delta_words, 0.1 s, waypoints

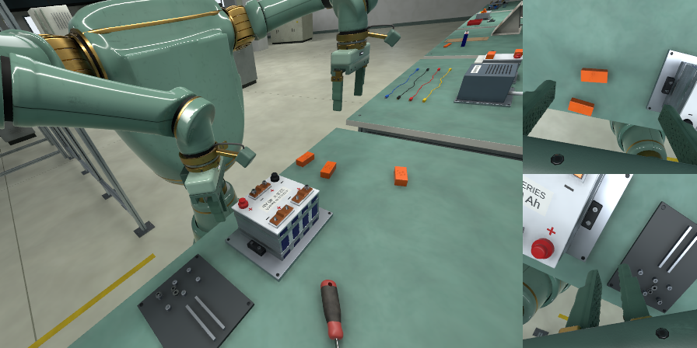R -137 327 356, 0 100 0, 1 0 -100, 20. L 199 220 620, 0 100 0, -67 0 -74, 110. Base. Camera 504, -9 57 82, 99 15 0

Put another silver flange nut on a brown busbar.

R left 27 down 10 near 13 ccw 11 L left 1 down 1 near 1 tipaway 0 B500500500
